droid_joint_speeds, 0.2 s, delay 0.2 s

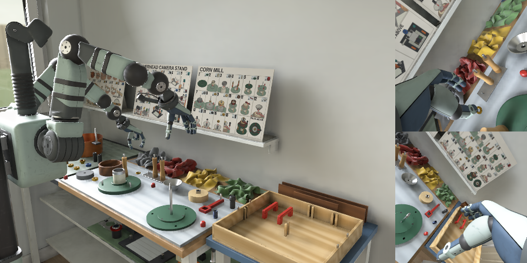R joints 170 -4 -68 115 -54 -31 -23, 369 -425 372, 0 0 -100, 100 0 0, 81, tips 13 -10 103, 18 89 104, 3 89 105, -11 90 102. L joints 140 2 24 104 17 0 -5, 558 77 184, 0 0 -100, -98 20 0, 40, tips 13 -12 104, 20 -65 105, 5 -66 106, -8 -34 55. Torso joints 786. Base. Camera -375 -1211 657, 70 66 -25, 68 -73 -1

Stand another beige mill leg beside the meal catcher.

[-0.01, 0.00, 0.01, -0.01, 0.00, 0.00, 0.01, 0.00, 0.000, 0.000, 0.000, 0.000, 0.000, 0.000, 0.000, 0.000, 0.000, 0.000, 0.000, 0.000, -0.42, -0.26, 0.00, -0.79, -0.04, -0.30, -0.08, 0.50, 0.000, 0.000, 0.000, 0.000, 0.000, 0.000, 0.000, 0.000, 0.000, 0.000, 0.000, 0.000, 0.000, 0.000, 0.000, 0.00]
